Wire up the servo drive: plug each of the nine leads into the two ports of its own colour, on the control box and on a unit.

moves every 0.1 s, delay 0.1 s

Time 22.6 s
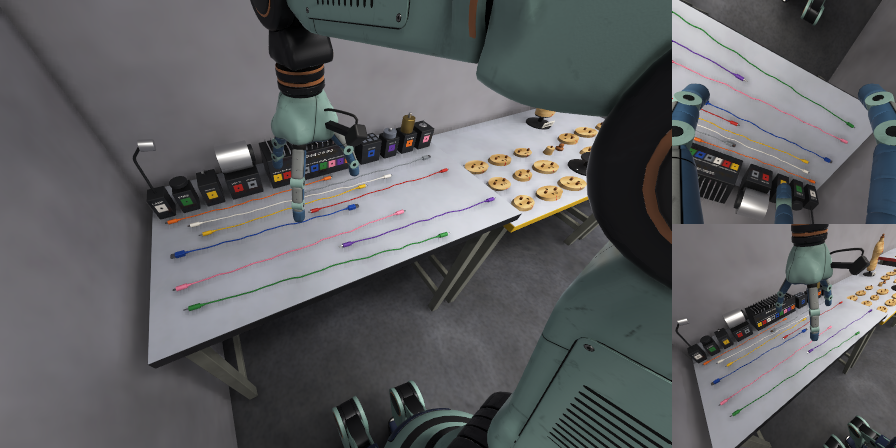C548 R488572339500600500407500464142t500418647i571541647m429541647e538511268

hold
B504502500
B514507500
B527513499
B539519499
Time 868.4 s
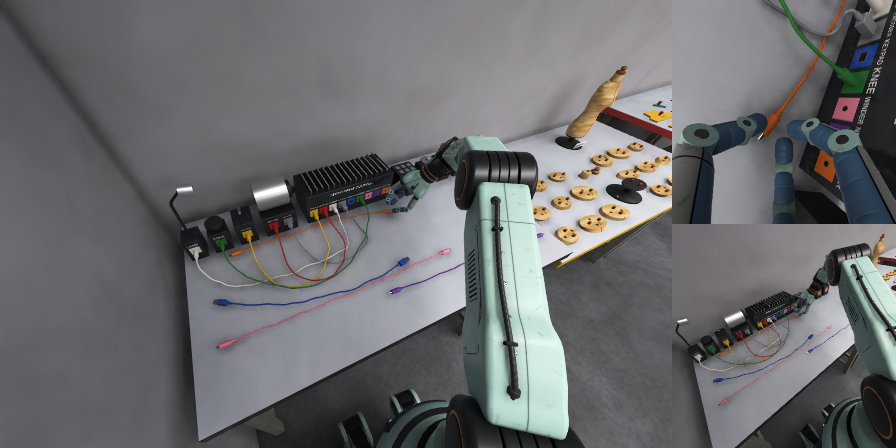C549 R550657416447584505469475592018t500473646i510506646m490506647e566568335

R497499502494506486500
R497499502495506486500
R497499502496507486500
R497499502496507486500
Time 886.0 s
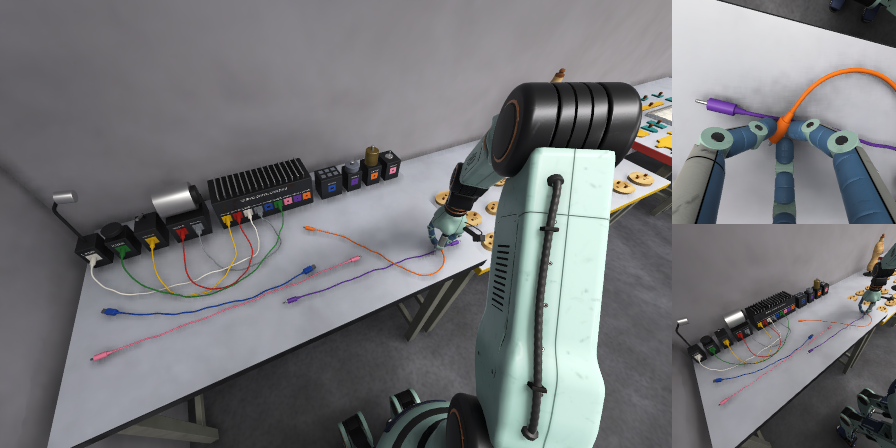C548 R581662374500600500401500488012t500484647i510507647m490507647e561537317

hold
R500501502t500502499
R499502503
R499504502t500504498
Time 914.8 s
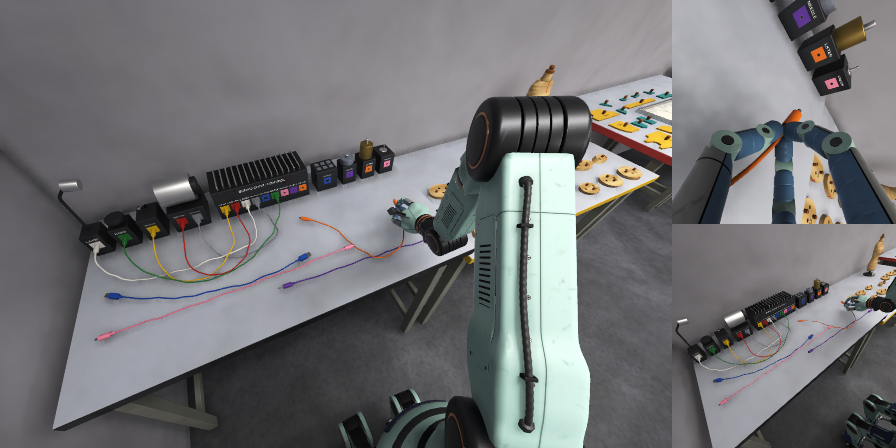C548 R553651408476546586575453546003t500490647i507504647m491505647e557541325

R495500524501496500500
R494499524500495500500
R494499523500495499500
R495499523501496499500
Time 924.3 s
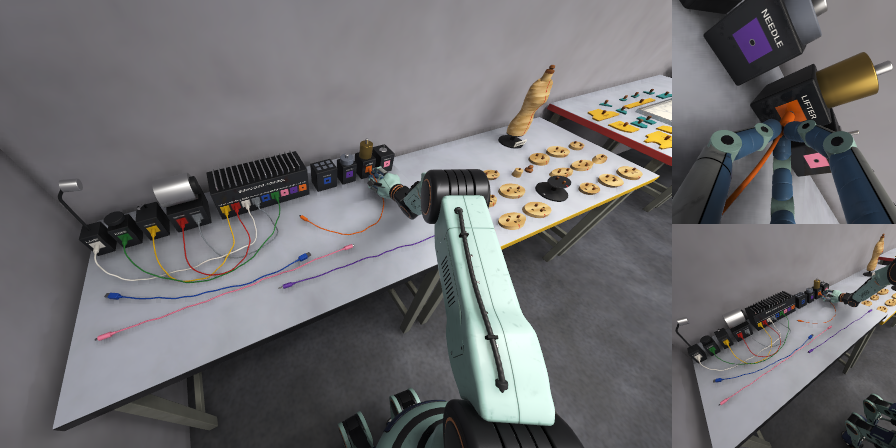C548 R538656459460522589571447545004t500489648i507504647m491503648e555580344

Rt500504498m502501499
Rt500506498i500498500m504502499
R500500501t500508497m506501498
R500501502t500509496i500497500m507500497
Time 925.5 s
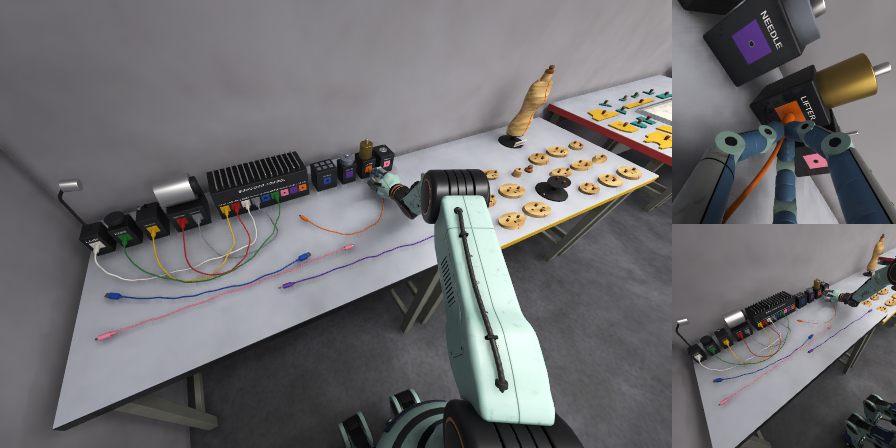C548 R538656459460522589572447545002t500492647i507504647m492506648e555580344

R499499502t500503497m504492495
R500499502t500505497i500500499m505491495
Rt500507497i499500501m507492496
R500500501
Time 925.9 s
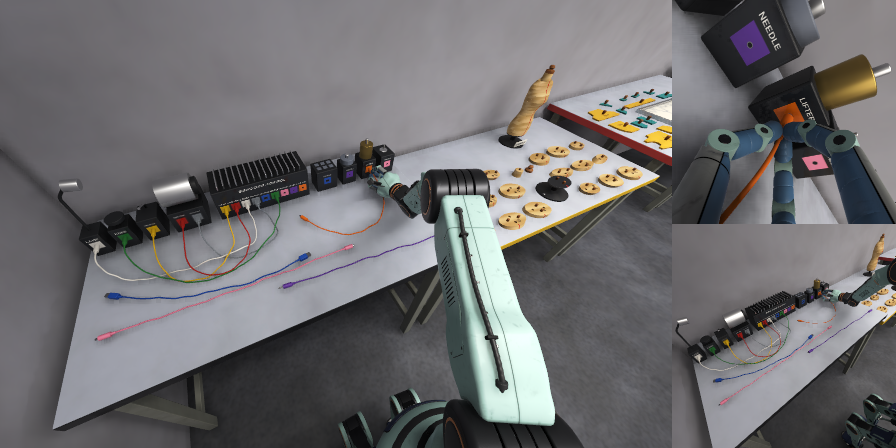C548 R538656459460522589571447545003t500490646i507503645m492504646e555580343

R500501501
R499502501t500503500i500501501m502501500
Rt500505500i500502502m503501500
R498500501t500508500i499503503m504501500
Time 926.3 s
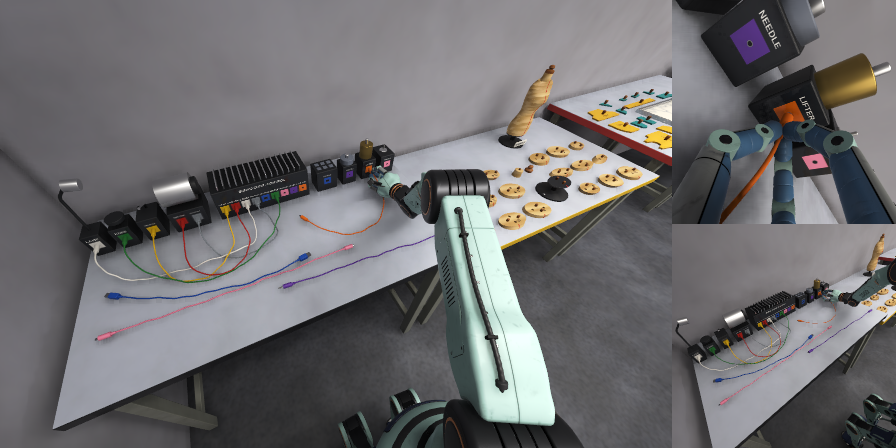C548 R538656459460522589571447545003t500490647i507503646m492504647e555580344

Rt500509499m505499499
Rt500509497i500501502m507496497
Rt500507495i501499501m508492495
hold
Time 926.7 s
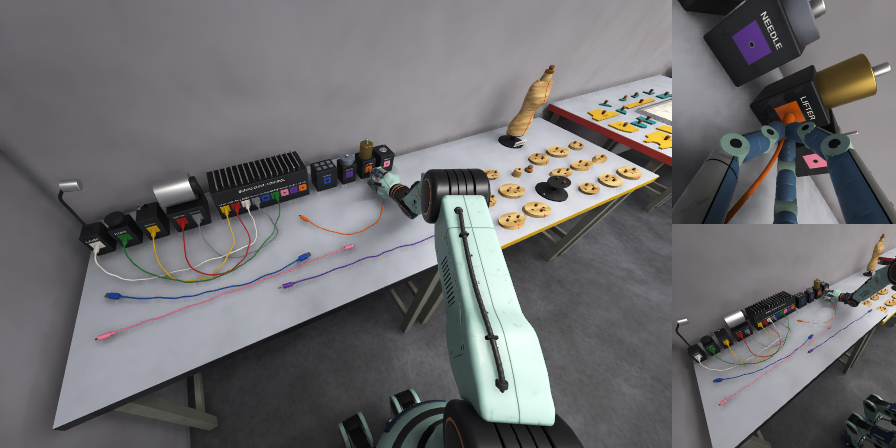C548 R538656459460522589571447545002t500493649i506506648m492508649e555580344

R499500503
hold
hold
R498500503
hold
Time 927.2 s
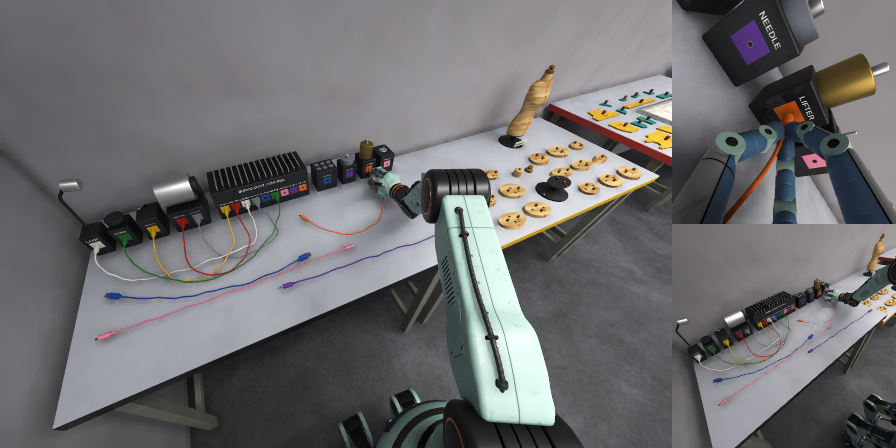C548 R538656459460522589571447545002t500492648i506505648m492506648e555580344

hold
R499501503500500501500
hold
R498502503501500500500
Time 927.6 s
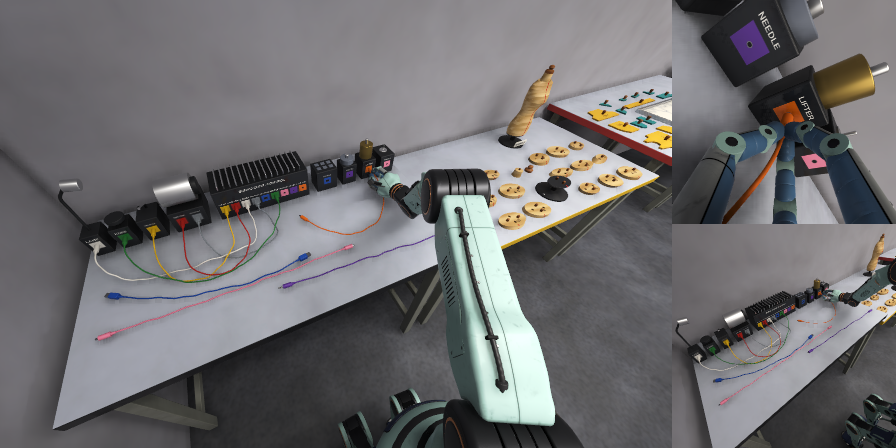C548 R538656459460522589572447545002t500492648i506505648m492506648e555580344

hold
hold
R497502504t500500498i501499497m502496497
R496501504t500500497i504500498m503494496
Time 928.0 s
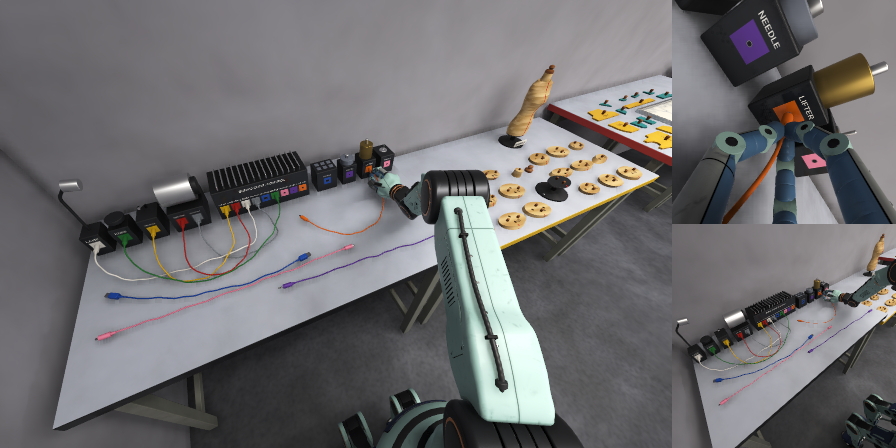C548 R538656459460521589572447544002t500492648i506505648m492506648e555580344

Ri506500499m504492495
R498500503t500503497i505500500m506491495
R499499502501500501500t500505498i502500501m507492496
R499499502t500508499i498500501m508492497
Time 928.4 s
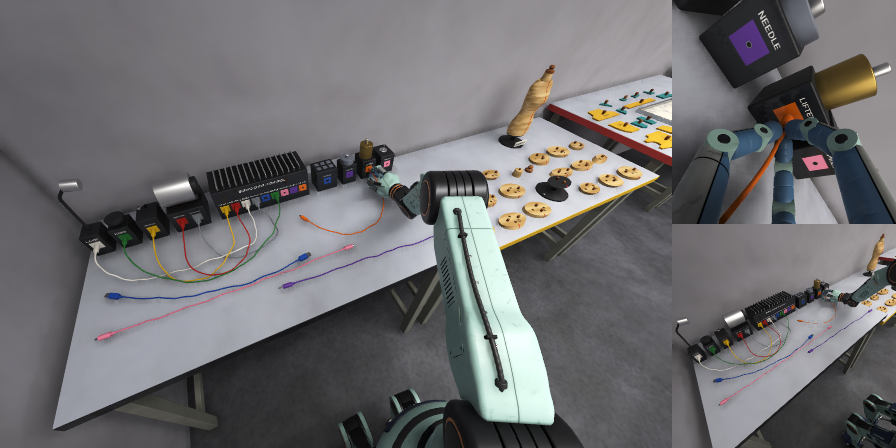C548 R538656460460521589572447545005t500489646i511504646m492504646e555581344

R499500503
hold
R497501504t500504499i497500500m502501500
R497502504t500506497m502500498
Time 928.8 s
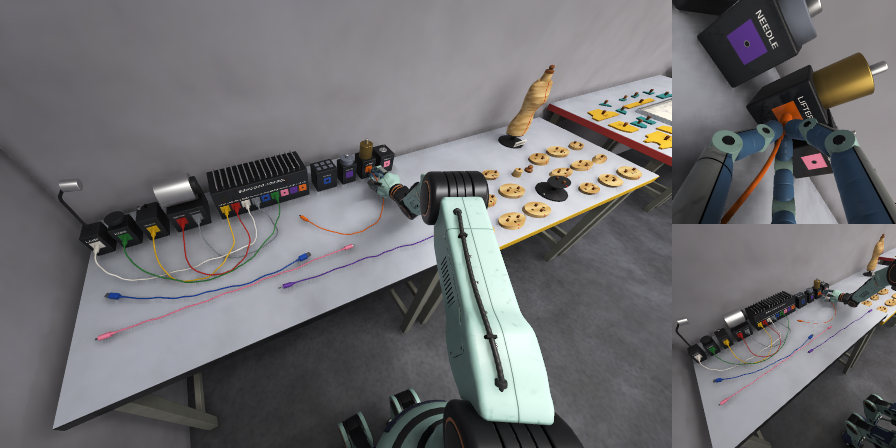C548 R538656460460520590572447544004t500490648i509504647m492504647e555581344

R496501504t500507496i497500499m503500497
R496501504501499500500t500508496i495499499m504497496
R497500504t500507496i494497498m506494496
R497500504i494495497m507491496
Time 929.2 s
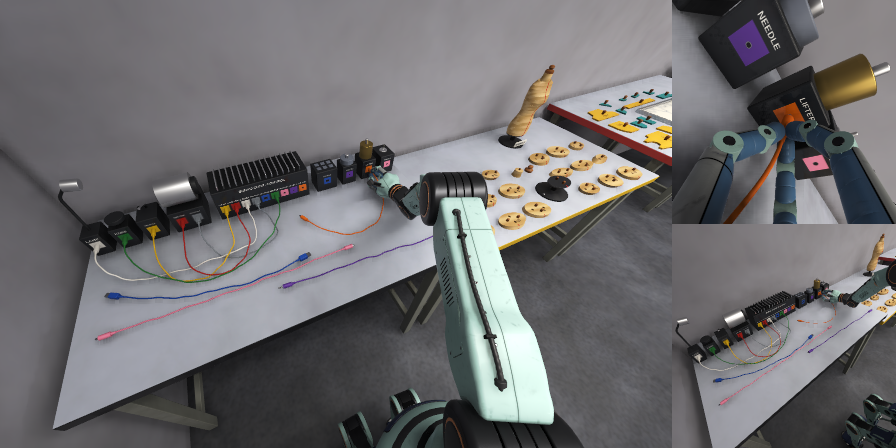C548 R537656460460519589572447544003t500492646i508506647m491507647e555582344

R497499504
R497499504501500500500
hold
Rt500501501i499499500m503497500
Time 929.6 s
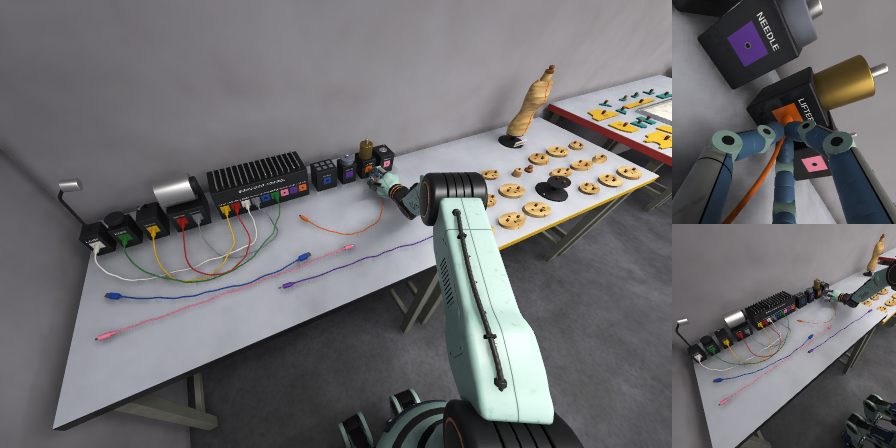C548 R537656460460519590572446544003t500492646i507505647m491506647e555582344

R498500504i499499499m505496500
Rt500502501i498498499m507494499
Rt500504499i497498498m509493497
Rt500506497m510493495
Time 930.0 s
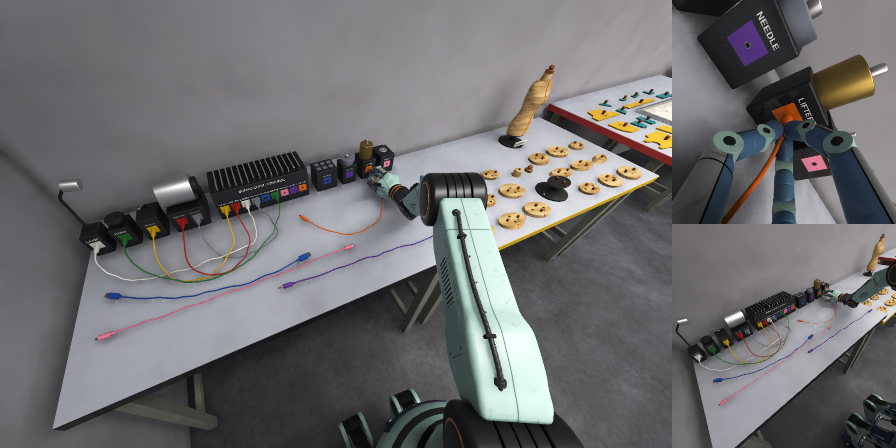C548 R537656460460518590572446544003t500490648i508504647m491505648e555582344

Rt500508495i495498497m511493493
hold
hold
Rt500503498i499501500m501499497
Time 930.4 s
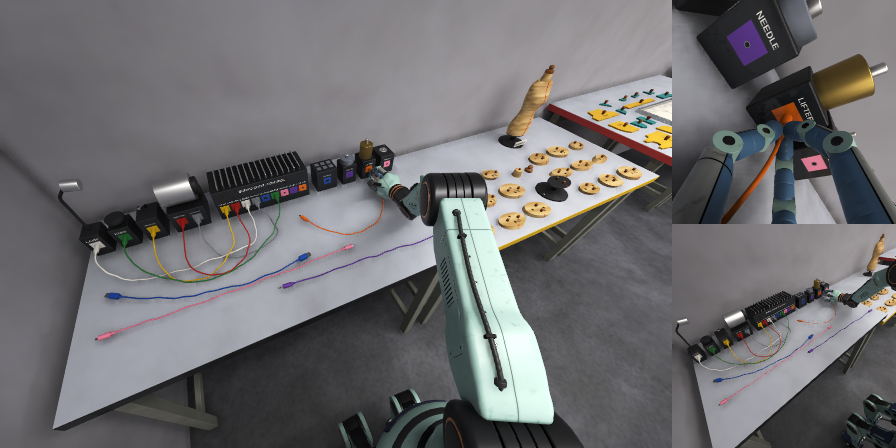C548 R537656460460518590572446544002t500490647i507504646m492505648e555582344

Rt500504498i499501501m502498497
R498501504t500506497m503497495
R498501504t500507497i498501501m505495496
Rt500508497m508494496
R497501504t500509497i497499500m510492497
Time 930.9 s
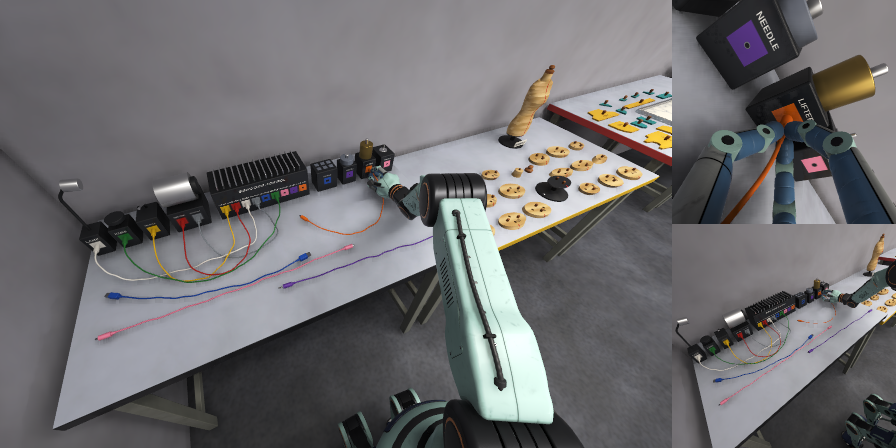C548 R537656461459518590572446544003t500491647i507505647m491506646e555583344

hold
R497500505
Rt500500499i499498498m503496498
Rt500501498i499497497m505495497
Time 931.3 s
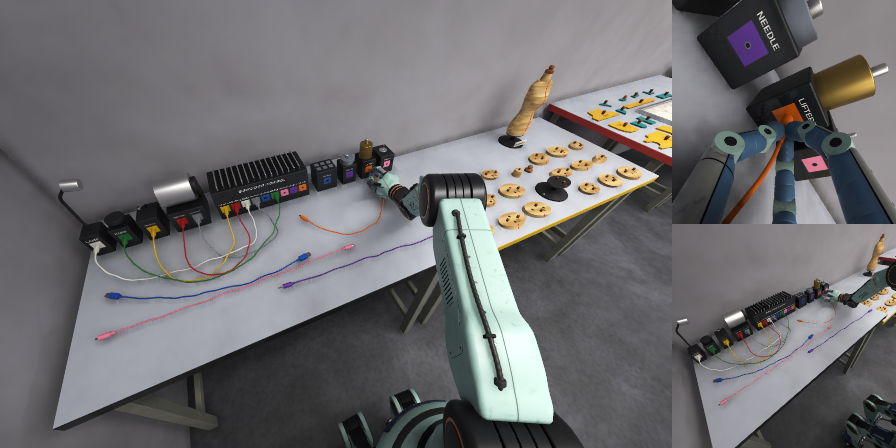C548 R537656461460518590572446544003t500492647i507505648m491506648e555583344

R497499505t500502497i499497496m506494495
Rt500504497i498497496m508493495
R498500504t500506497i497497497m509493494
R498500504t500509497i496498499m511493495
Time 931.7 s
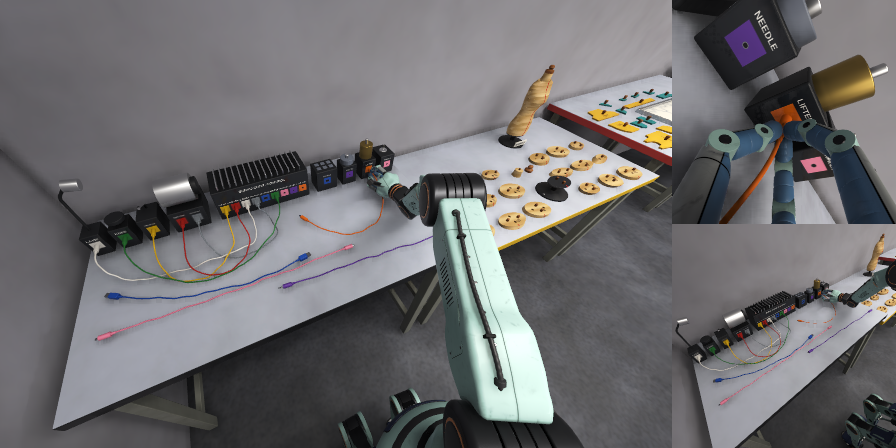C548 R537656461460518590572446544003t500489646i508503645m492504646e555583344

R498500504
R498501504
R497502504t500502500i499502502m501499500
Rt500504500i498503503m502498499
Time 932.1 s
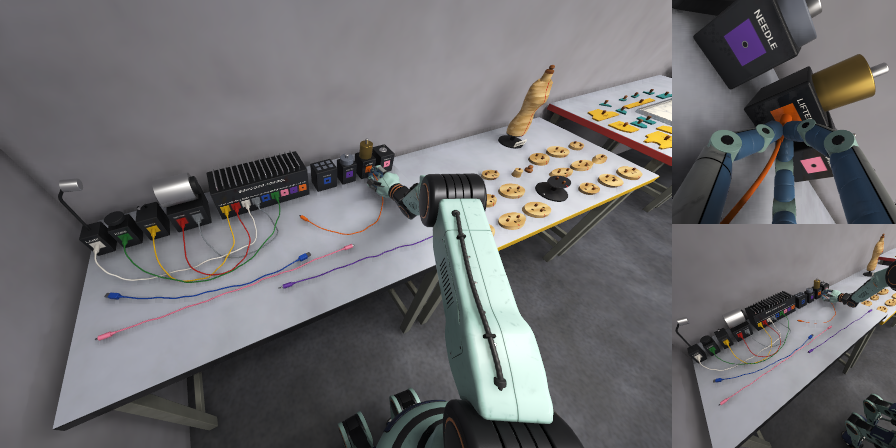C548 R537656461460518590572446544002t500490647i508503645m492505647e555583344

R496501504t500505499m503497498
Rt500507498i497503502m504495497
R496500505t500507497i497503501m506493496
Rt500508495i497502499m508491494
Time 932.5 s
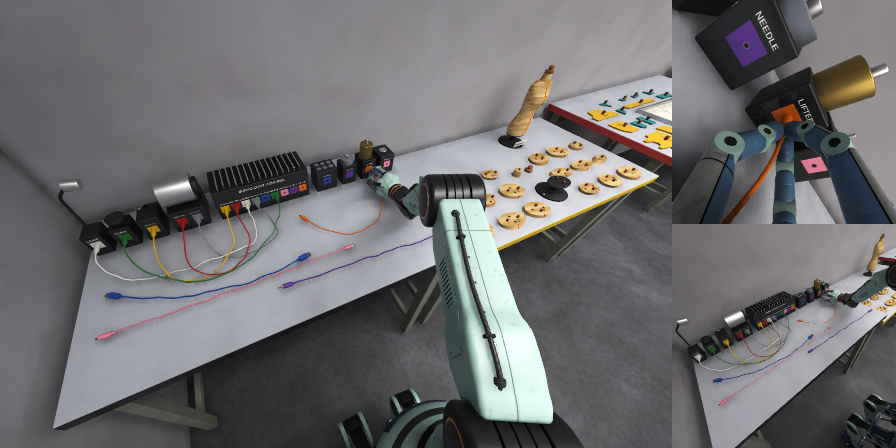C548 R537656461459518590572446544003t500491648i507504648m491506648e555583345

R497501506
hold
Rt500501500i500499499m503497499
Ri500498499m504496499
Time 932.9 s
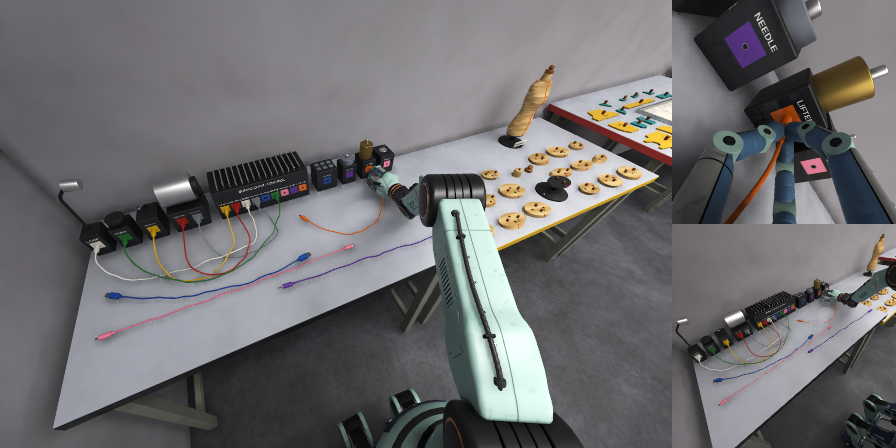C548 R537656461459518590572446544003t500492647i507505647m491506647e555583344

Rt500502499i500498498m506494498
Rt500503498i499498498m507492497
Rt500505497m509491496
R497500505t500507497i497499499m509491495
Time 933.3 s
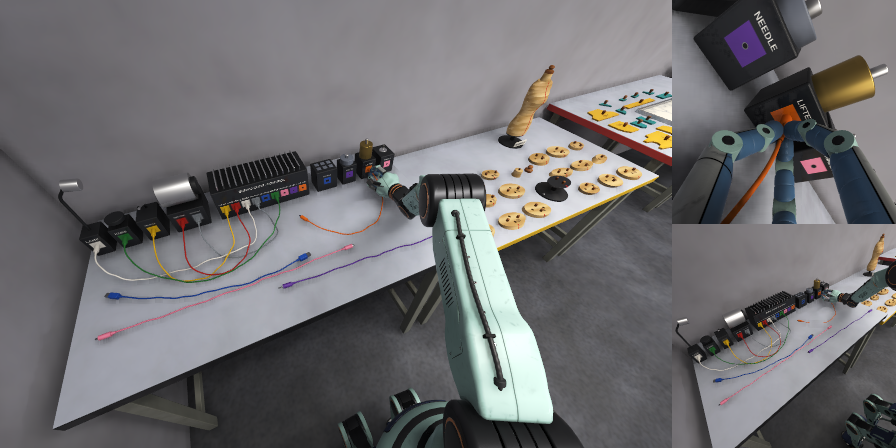C548 R537656461460518590572446544003t500490647i508504646m492505648e555583344

hold
R497500506
hold
R497501506
R496502507
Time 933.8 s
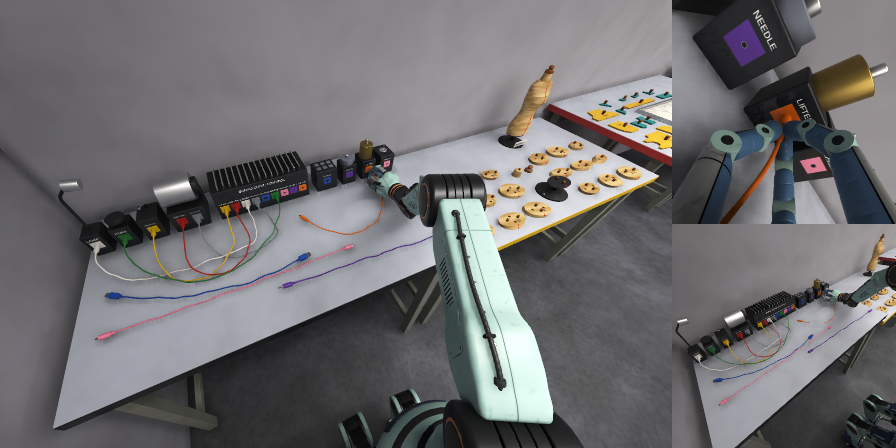C548 R537656461460519590572446544003t500490647i508503646m492504648e555583344

hold
R495502507t500503499i498501501m501500499
Rt500505498i497502501m502499498
R495501507t500507497i496503501m502499497
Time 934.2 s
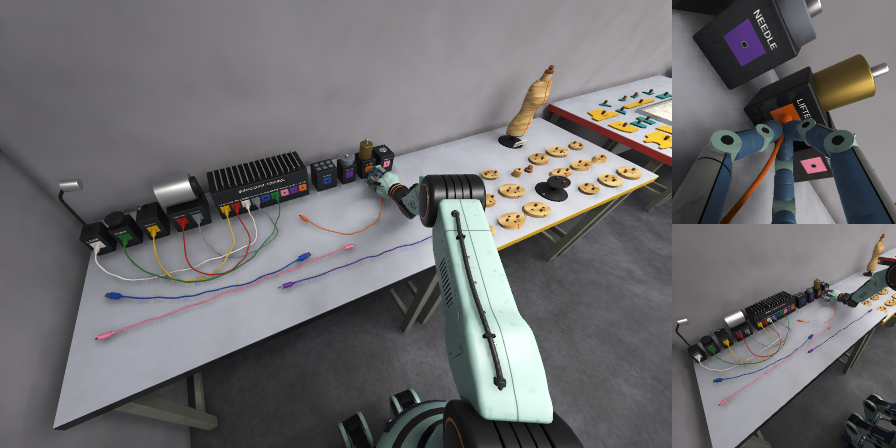C548 R537656462460518590572446544003t500490647i508503646m492505647e555583345

R495501507t500509497i496502501m504497497
Rt500509497i495502500m506495496
Rt500509497i495499499m508492497
R497501508
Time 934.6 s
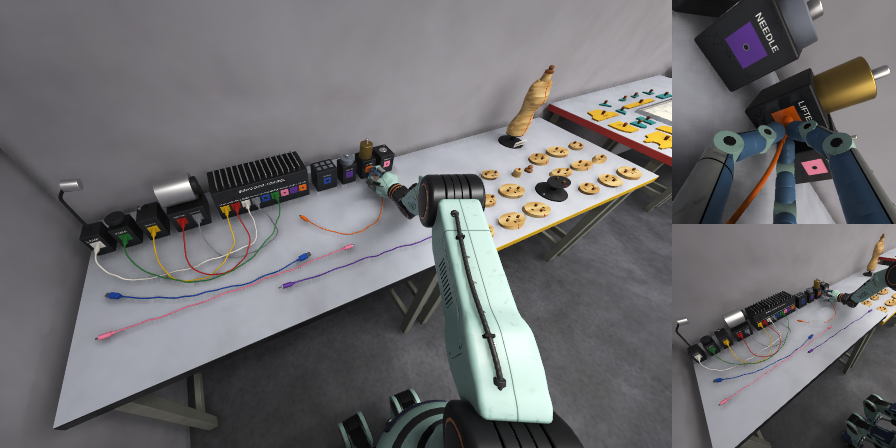C548 R537656462459518590572446544004t500493647i508507649m491507646e554583345

hold
hold
R497501506
R498501504
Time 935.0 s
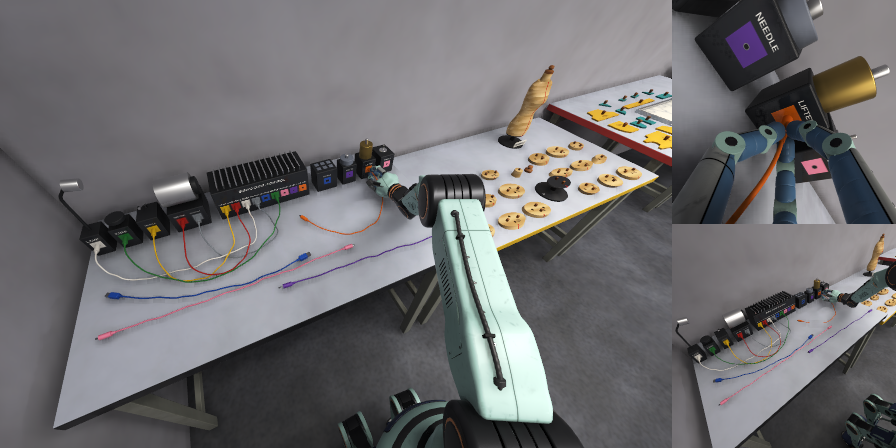C548 R537656462460518590572446544004t500493647i508507649m491507647e554583345

R499501502
R500501500
R500501499
R501500499t500499499i498495496m503494498
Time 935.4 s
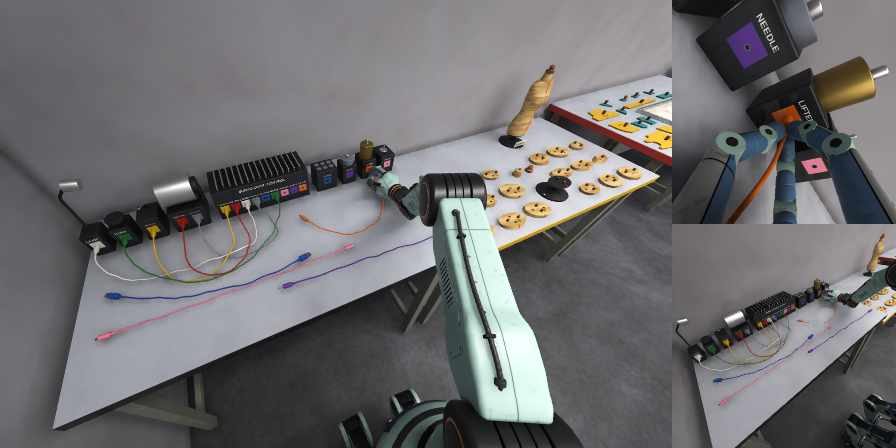C548 R537656460459518590572446544004t500493647i508507649m491507648e555582344

R501500499t500498498i500494496m505491496
Rt500499497i501494496m506489494
Rt500502496i499495496m508489493
Rt500506496i497498498m509489492
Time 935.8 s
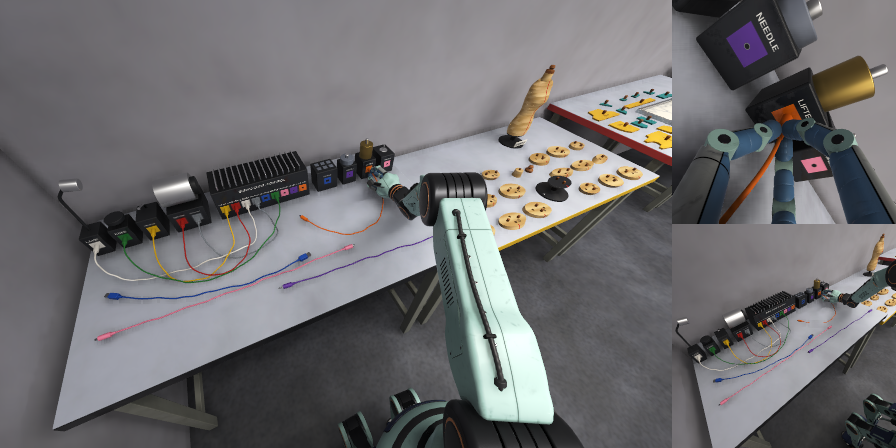C548 R537656460459518590572446544004t500488646i509501645m492504647e555582344

Rt500497497i507507500m494499498
Rt500488497i506511499m489502499
Rt500489497i506511499
Rt500491501i510508502m490507501
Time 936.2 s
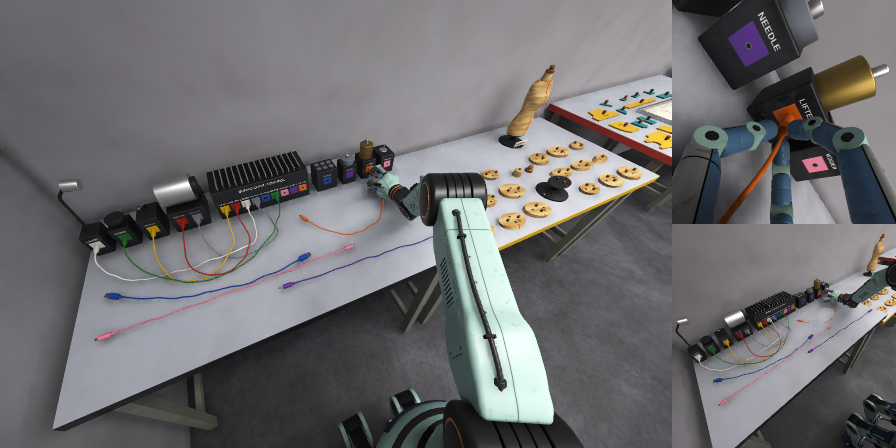C548 R537656460459518590572446544016t500481643i512508644m486503645e555582344

Rt500500503i507503503m497505501
Rt500503503i505500503m501504501
Rt500504502
hold
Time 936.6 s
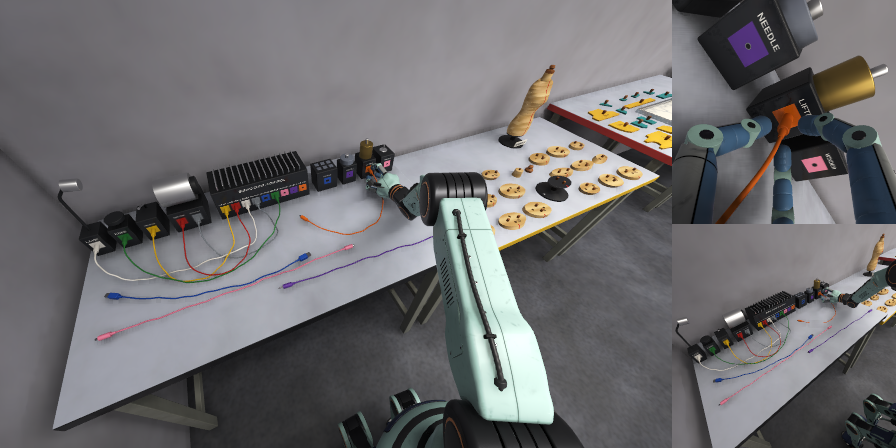C548 R537656460459518590572446544028t500479646i520512646m482509646e555582344

hold
Rt500501500m501500500
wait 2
R500496498
R501491496499501500500
R504483494498501500500
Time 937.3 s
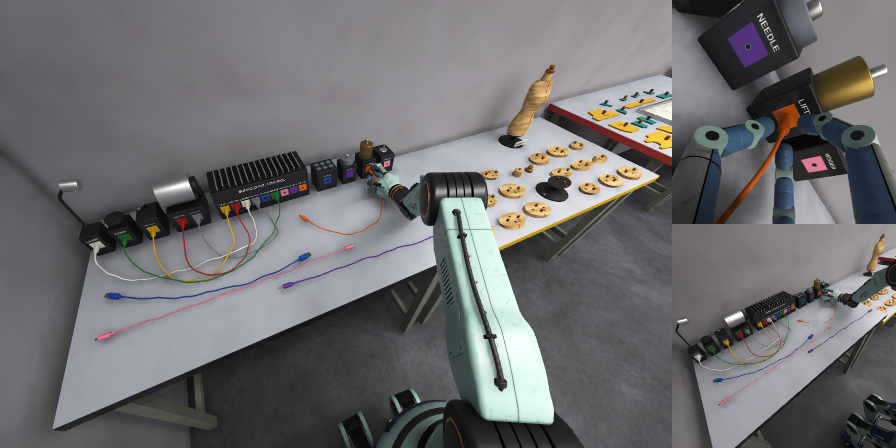C548 R537655460459518590572446544025t500481646i520511647m483510646e555581344

R505476491497502500500
R506473486494504498500
R505472481490507495500
R500475479488508494500
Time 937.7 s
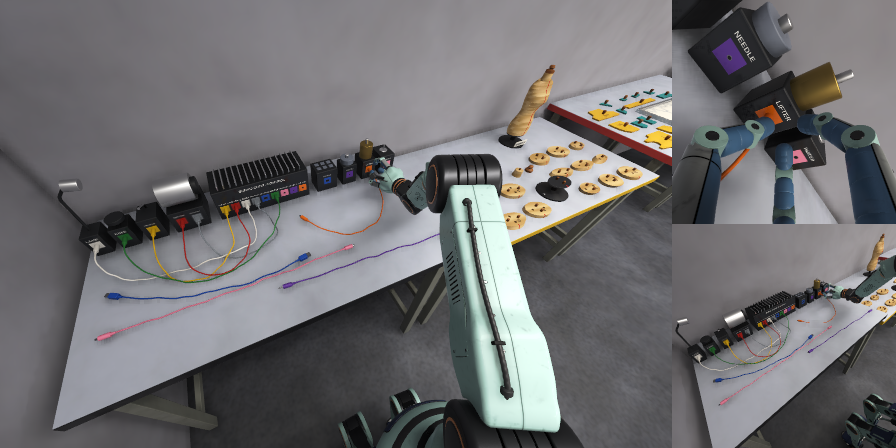C548 R539646455463523590573448544025t500481646i520511647m483510646e554568340

R494482480487507493500
R489487481486507493500
R484489482485506493500
R480489481485505493500
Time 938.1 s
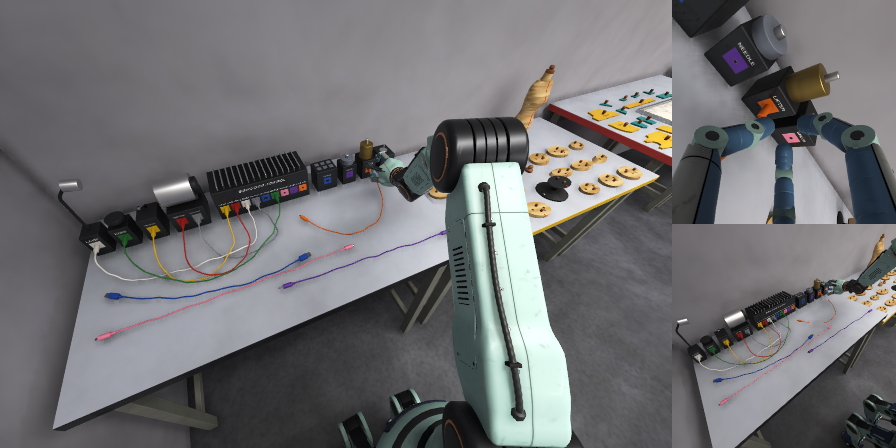C548 R538638447476543587573449545025t500481646i520511647m483510646e549549331

R477491481485505493500
R475494482485505494500
R474497483485505494500
R474499484485504494500
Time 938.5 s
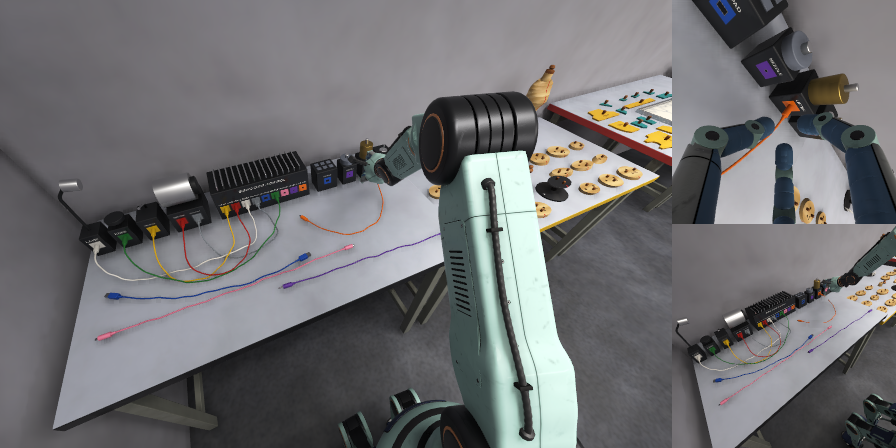C548 R529635438488563577572452550025t500481646i520511647m483510646e541539324

R472501483484503495500
R472504482483502496500
R471505483483502496500
R471506484483502497500
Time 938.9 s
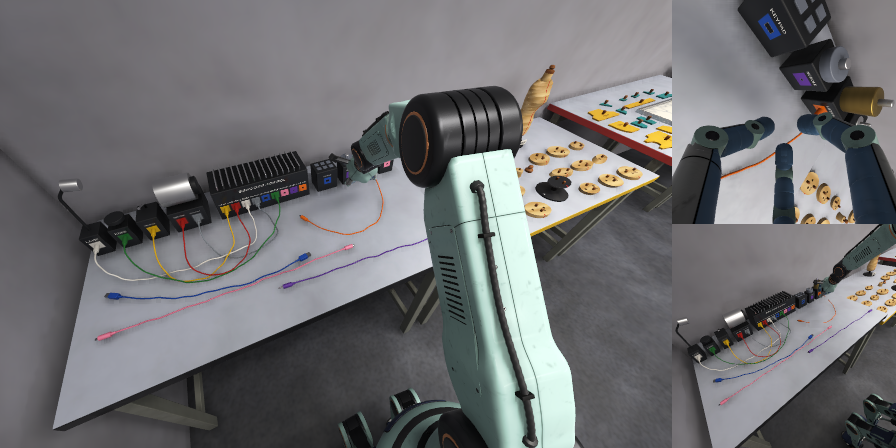C548 R518635430497580560571459558025t500481646i520511647m483510646e534537321

R469507483484501498500
R467509484484500498500
R465511485483499498500
R463513486484498499500
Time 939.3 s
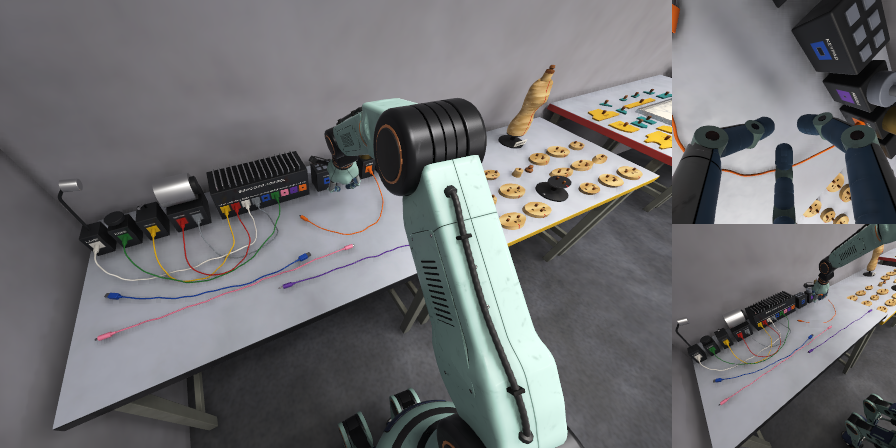C548 R504639422501592539570471565025t500481646i520511647m483510646e527542323

R463514487485498500500
R459514488487497500500
R459515490489496501500
R463519490489497501500
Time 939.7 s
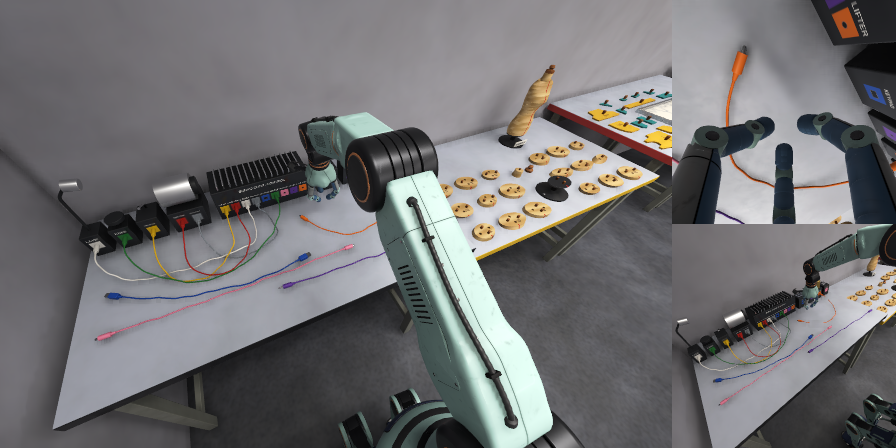C548 R487645415502598518568486572025t500481646i520511647m483510646e518555328

R470524492490497501500
R481527496492498501500
R492525500494499501500
R498519501
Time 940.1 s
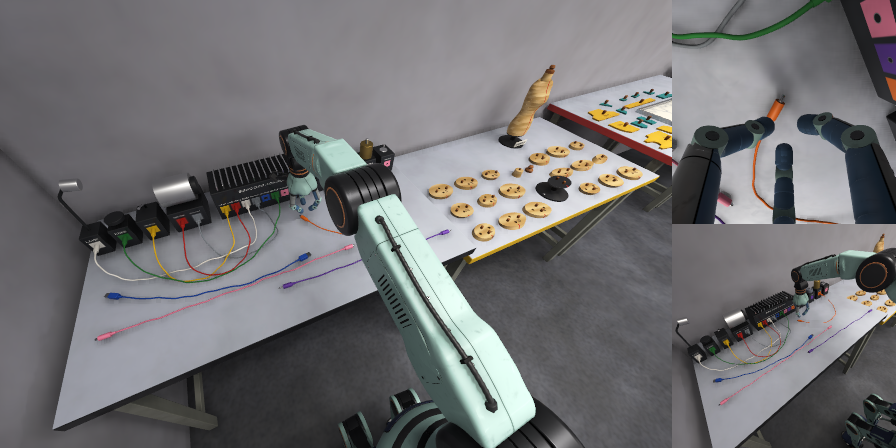C548 R474654412500600503565497576025t500481646i520511647m483510646e511574333

R501511501499501500500
hold
R500501500500500500500
hold
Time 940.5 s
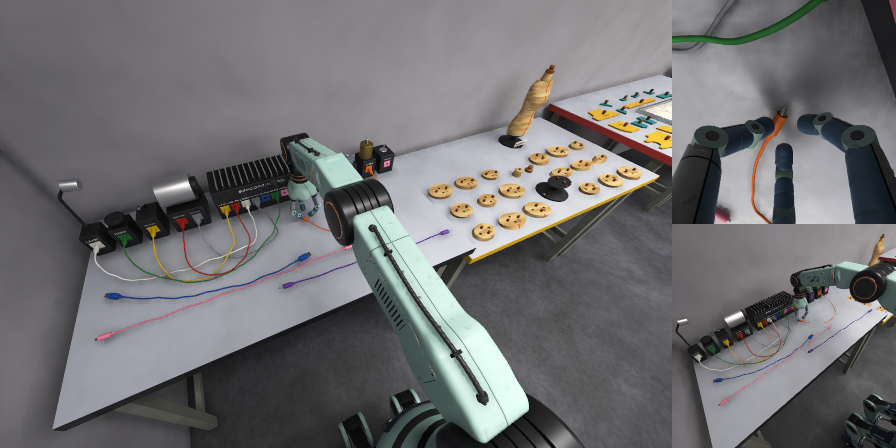C548 R473660412500600500565500576025t500481646i520511647m483510646e511581335

hold
Rt500498499i498499500m502499500
hold
Rt500497500
Rt500496501i498499500m502499500
Rt500495501
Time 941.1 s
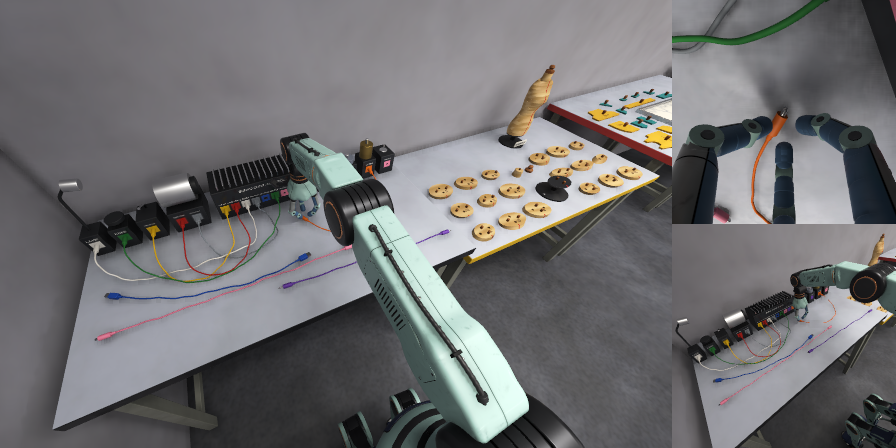C548 R473660412500600500565500576024t500478646i518510647m485509646e511581335

Ri498499500m502499500
Rm502499500
Rt500499500i498499500
Rm502499500
Ri498499500
Rm502499500
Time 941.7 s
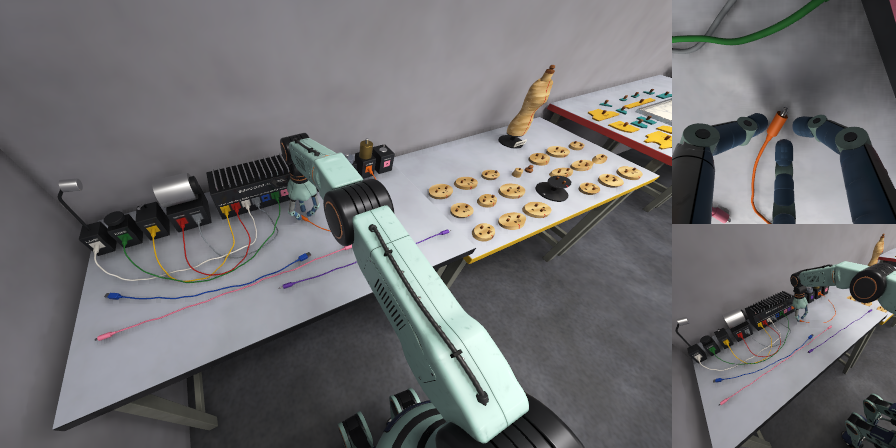C548 R473660412500600500565500576022t500474647i515509647m488507647e511581335

Ri498499500
Rm501499500
R501500500i498499500
R502501500i498499500
R502501501500499500500
R502502501500498500500i498499500
